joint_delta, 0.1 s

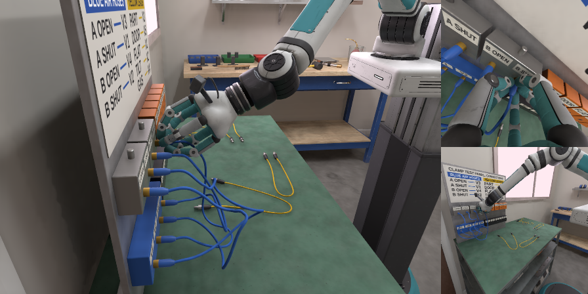R joints -44 57 72 83 -32 47, 748 483 276, 86 10 -50, -4 -96 -27, 16, tips 0 -14 145, 13 -4 145, 8 12 146, -11 15 146, -16 -7 146. Torso joints 849. Base. Camera 637 1001 520, 1 -90 -45, -100 -1 1

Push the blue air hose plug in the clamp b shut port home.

R500499501500500500513t500493501i505498501m505505501r497504500l493499500 B500500500
